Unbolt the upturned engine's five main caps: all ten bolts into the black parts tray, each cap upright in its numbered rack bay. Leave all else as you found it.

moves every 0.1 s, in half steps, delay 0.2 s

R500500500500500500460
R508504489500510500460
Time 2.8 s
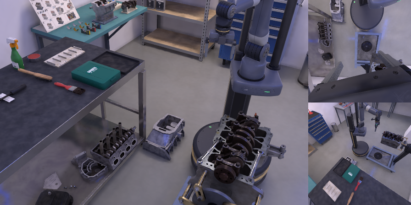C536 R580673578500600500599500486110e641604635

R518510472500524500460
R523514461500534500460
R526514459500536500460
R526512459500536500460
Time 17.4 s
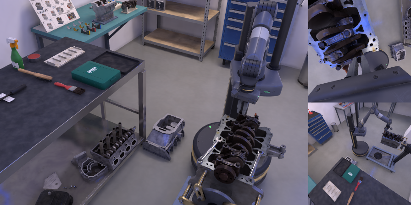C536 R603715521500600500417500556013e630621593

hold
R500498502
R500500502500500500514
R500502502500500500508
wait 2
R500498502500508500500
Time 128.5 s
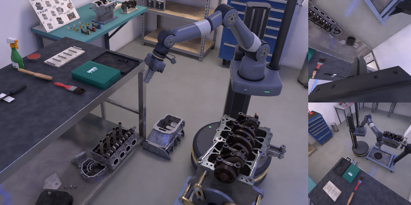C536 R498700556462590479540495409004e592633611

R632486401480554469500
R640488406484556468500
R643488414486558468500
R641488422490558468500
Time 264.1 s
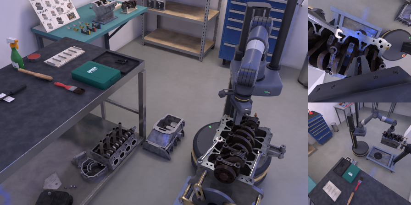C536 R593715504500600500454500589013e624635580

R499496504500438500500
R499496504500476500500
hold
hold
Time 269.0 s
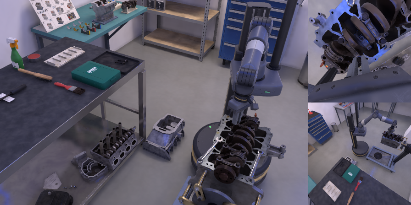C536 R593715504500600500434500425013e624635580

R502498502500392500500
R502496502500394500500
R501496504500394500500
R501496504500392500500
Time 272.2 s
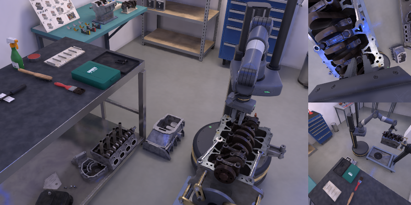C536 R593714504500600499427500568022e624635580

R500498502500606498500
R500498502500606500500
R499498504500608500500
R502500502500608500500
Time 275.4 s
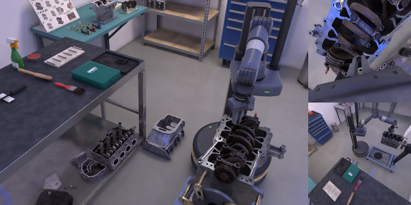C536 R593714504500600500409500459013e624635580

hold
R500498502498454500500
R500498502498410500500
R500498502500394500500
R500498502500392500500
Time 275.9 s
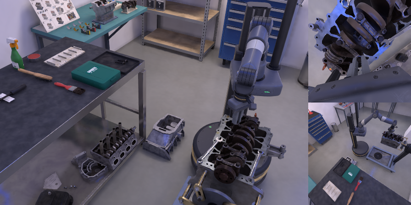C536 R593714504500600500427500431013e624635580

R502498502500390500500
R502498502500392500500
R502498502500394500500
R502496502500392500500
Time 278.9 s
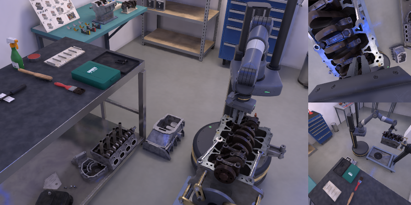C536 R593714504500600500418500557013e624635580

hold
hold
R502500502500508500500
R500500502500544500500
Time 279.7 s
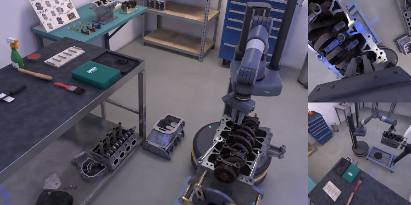C536 R593714504500600499449500586022e624635580

R502498502500606500500
R500498502500608500500
R500498502500608500500
R499498504500608500500
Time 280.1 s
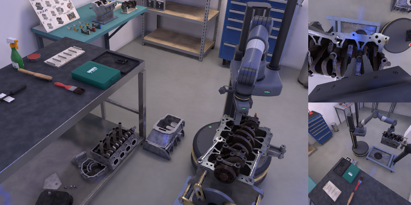C536 R593714504500600500536500593022e624635580

R499498504500610500500
R500498502498608500500
R500498502498606500500
R500498502500608498500
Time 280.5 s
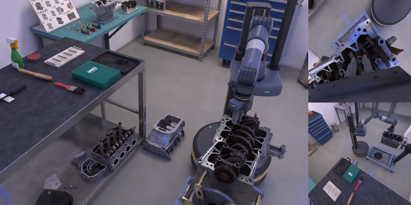C536 R593714504499600500588500547022e624635580

R500498502500608498500
R500498502500608500500
R499498504500608500500
R500498502500606500500
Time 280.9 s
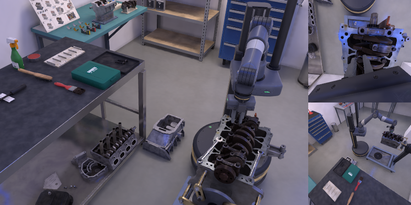C536 R593714504500600500595500469022e624635580

R500498502498608500500
R502500502498608500500
R500498502500608500500
R500498502500608500500
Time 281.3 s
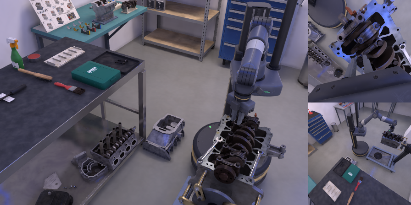C536 R593714504500600500535500406022e624635580

R502498502500606500500
R502498502500608500500
R500500502498606500500
R500500502498608500500
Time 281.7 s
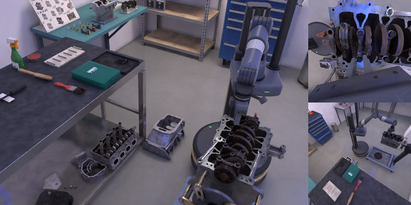C536 R593714504500600500456500410022e624635580

R500498502500602500500
R500498502500564500500
hold
hold
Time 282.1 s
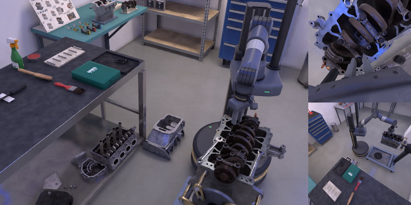C536 R593714504500600500411500455022e624635580

R502498502500500500478
hold
hold
hold
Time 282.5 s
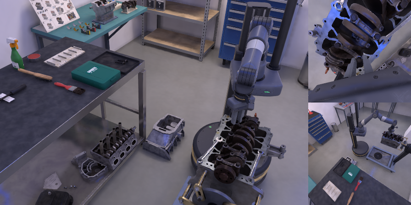C536 R593714504500600500409500458014e624635580

hold
hold
R500498502500454500500
R498498502500410500500
R500498502500394500500
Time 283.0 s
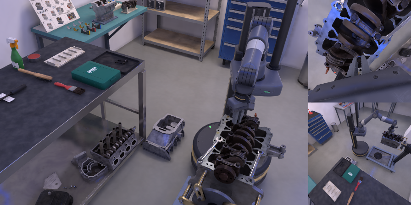C536 R593714504500600500411500455013e624635580

R500498502500394500500
R500498502500392500500
R500498502500394500500
R500498502500392500500
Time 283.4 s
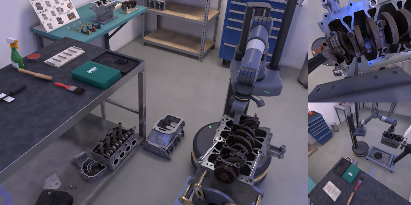C536 R593714504500600500479500402013e624635580

R500498502500392500500
R500498502500392500500
R499498504500394500500
R499498504500394500500
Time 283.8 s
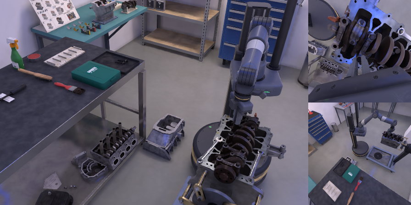C536 R593714504500600500548500412013e624635580

R500498502500392502500
R499498504500394502500
R499498504500394500500
R499498504500392500500
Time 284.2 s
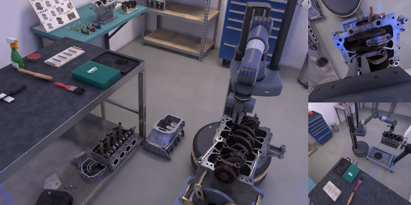C536 R593714504500600500599500483013e624635580

R499498504500390500500
R499498504500392500500
R497498504500392502500
R497498504500394502500
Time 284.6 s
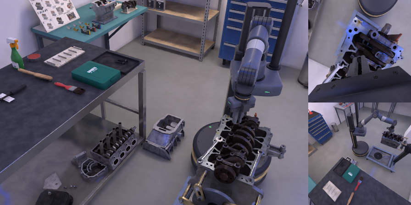C536 R593714504500600500586500551013e624635580

R497498504500392502500
R497498504500392502500
R497498504500392502500
R497498504500394502500
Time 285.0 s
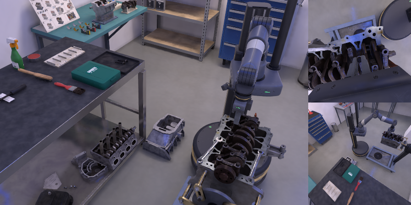C536 R594714504500600500522500597013e624635580

R498498502500392502500
R498498502500392502500
R498498502500400500500
R500498502500436500500
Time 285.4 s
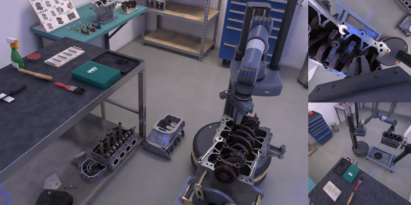C536 R593714504500600500446500584013e624635580

hold
hold
hold
R498498502500500502515
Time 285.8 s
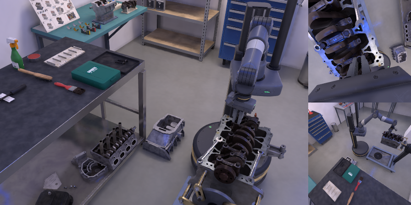C536 R593714504500600500418500558013e624635580

R498498502500500502509
hold
hold
R502498502500524500500
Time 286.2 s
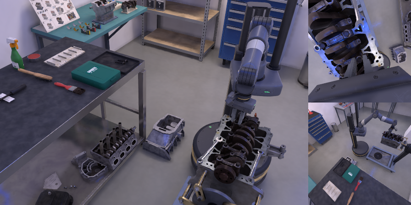C536 R593714504500600500418500558022e624635580

R502498502498566500500
R500498502498596500500
R499498504500606500500
R500498502500608498500
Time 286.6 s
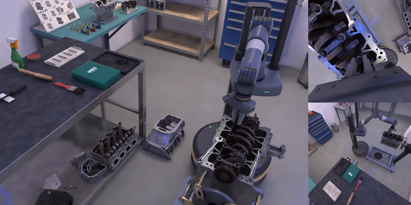C536 R593714504500600499449500586022e624635580

R500498502500606500500
R499498504500608500500
R502498502500608500500
R500498502500608500500
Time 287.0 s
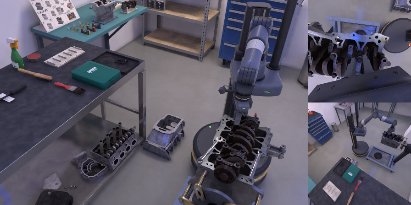C536 R593714504500600500537500593022e624635580

R500498502500606500500
R499498504498608500500
R500498502498608500500
R500498502500608500500
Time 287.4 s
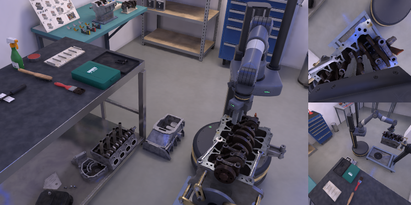C536 R593714504500600500588500547022e624635580

R502498502500606500500
R502498502500606500500
R500498502498608500500
R500498502498608500500
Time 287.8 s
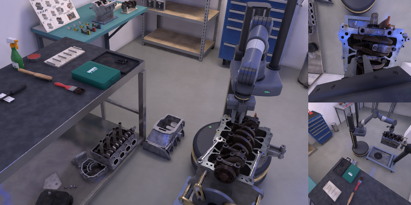C536 R593714504499600500595501469022e624635580

R500498502500608498500
R502498502500610498500
R500500502500608500500
R501498504500608500500
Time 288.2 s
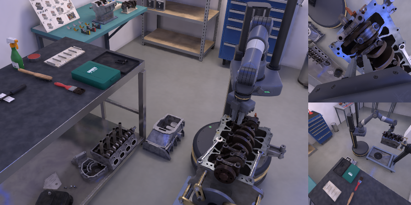C536 R593714504500600500544500410022e624635580

R502498502500608500500
R500498502498606500500
R500498502498608500500
R500498502500608500500
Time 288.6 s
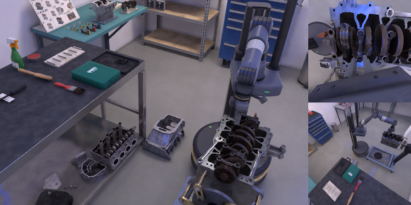C536 R593714504500600500465500406022e624635580

R500498502500608500500
R500498502500582500500
R500498502500542500500
hold
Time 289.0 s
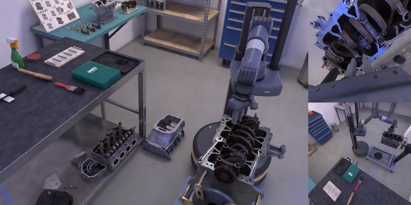C536 R593714504500600500411500453022e624635580

hold
R500498502500498500478
hold
hold
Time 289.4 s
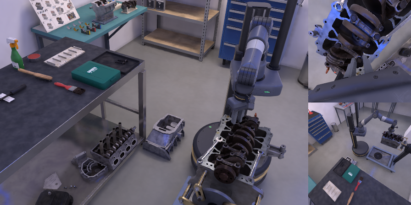C536 R593714504500600500409500458015e624635580

hold
hold
hold
R498498502498456502500
R498498502498410502500
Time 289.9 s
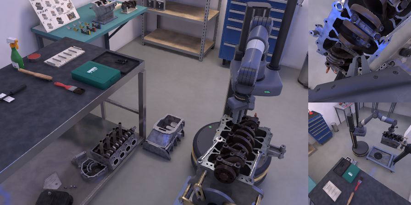C536 R593714504500600500411500455013e624636580

R498498502500394500500
R500500502500392500500
R500500502500392502500
R500500502500394500500
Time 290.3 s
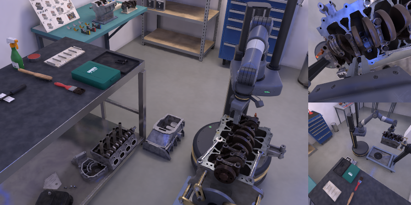C536 R593714504500600500460500408013e624635580

R500498502500392500500
R499498504500392500500
R499498504500394500500
R499498504500392500500
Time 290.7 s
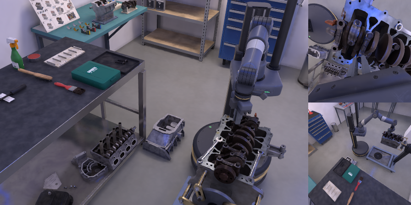C536 R593714504500600500538500407013e624635580

R497498504500390500500
R497498504500390500500
R499498504500392502500
R500498502500394502500
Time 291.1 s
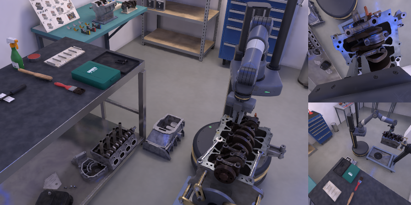C536 R593713504500600500593500464013e624635580

R500498502500394500500
R499498504500392500500
R499498504500392500500
R499498504500392500500
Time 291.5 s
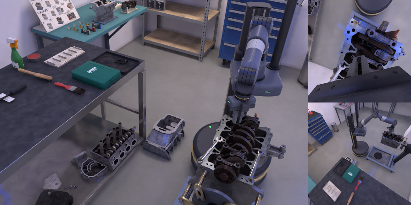C536 R593713504500600500586500551013e624635580

R499498504500392502500
R500498502500392502500
R500498502500392500500
R500498502500392500500
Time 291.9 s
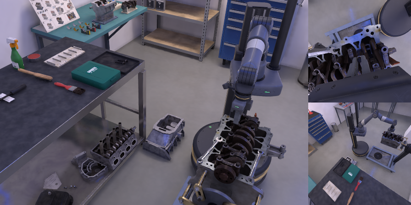C536 R593713504500600500533500595013e624635580

R499498504500394502500
R499498504500392502500
R499500504500390500500
R497500504500400500500
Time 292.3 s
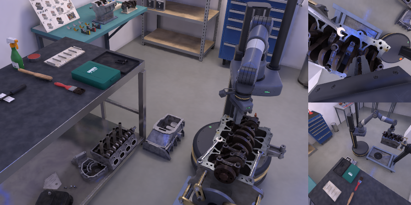C536 R593713504500600500454500589013e624635580

R497500504500438500500
R497500504500478500500
hold
hold
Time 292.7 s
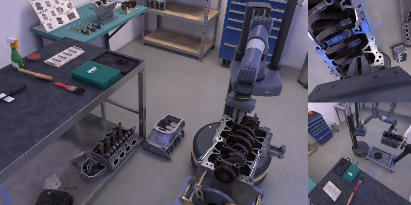C536 R593713504500600499418500557013e624635580

R499500504500502500514
R499500504500502500509
hold
hold
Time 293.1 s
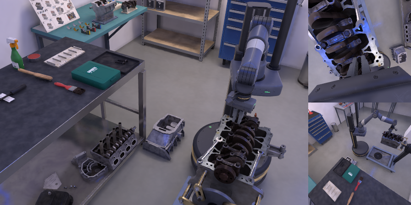C536 R593714504500600500418500557022e624635580

R500498500500508500500
R500498502500544500500
R500498502500586500500
R500498502500604500500
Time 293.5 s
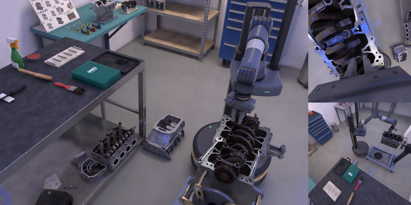C536 R593714504500600500427500568022e624635580

R502498502500606500500
R501498504500606500500
R499498504500608500500
R500498502500608500500
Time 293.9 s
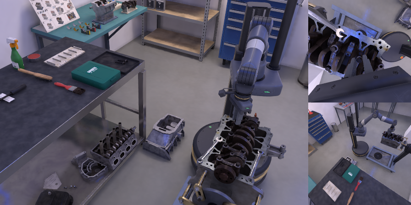C536 R593713504500600500496500600022e624635580

R500498502500608500500
R502498502500608500500
R500498502500608500500
R500496502500610500500
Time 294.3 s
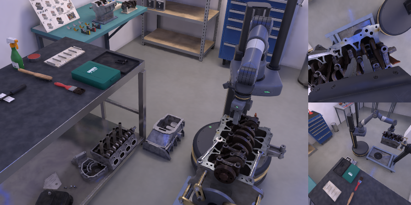C536 R593713504500600500569500572022e624635580

R500498502500608500500
R502498502498608500500
R502498502498608500500
R500498502500606500500
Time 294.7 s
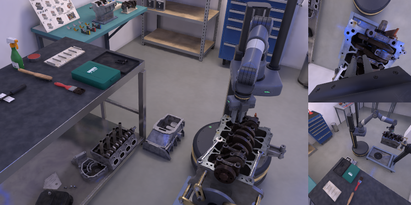C536 R593713504500600500599500489022e624635580

R500498502500608500500
R500500502500608500500
R502498502498610500500
R500498502498608500500
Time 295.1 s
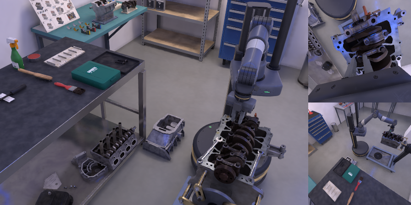C536 R593713504499600500569500427022e624635580

R500498502500606500500
R498498502500608498500
R500498502498606500500
R499498504498606500500
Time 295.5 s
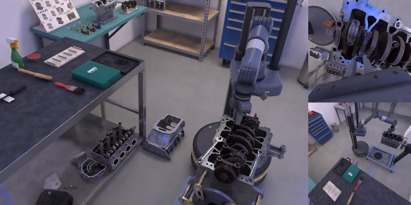C536 R593713504500600500494500400022e624635580

R502498502500606500500
R500498502500608500500
R500500502500602500500
R500498502500562500500
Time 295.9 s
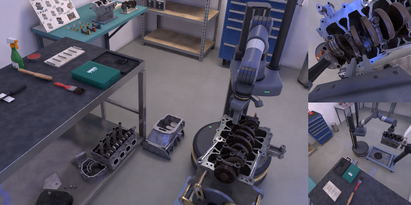C536 R593713504500600500424500434022e624635580

R500498502500524500500
hold
R502498502498500500478
hold
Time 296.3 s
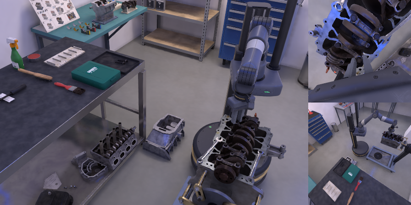C536 R593713504500600500409500459022e624635580

R500498502500498500500
hold
hold
hold
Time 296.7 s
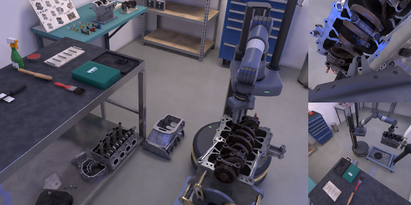C536 R593713504500600500409500458013e624635580

R498498502500456500500
R498498502500412500500
R500498502500392500500
R500498502500390500500
R499498504500392500500
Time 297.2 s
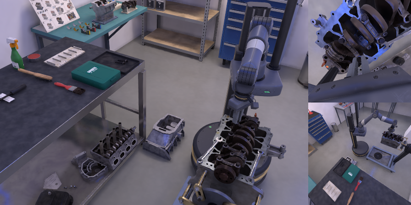C536 R593713504500600500434500425013e624635580

R499498504500392500500
R499498504500392500500
R499498504500392500500
R499498504500392500500
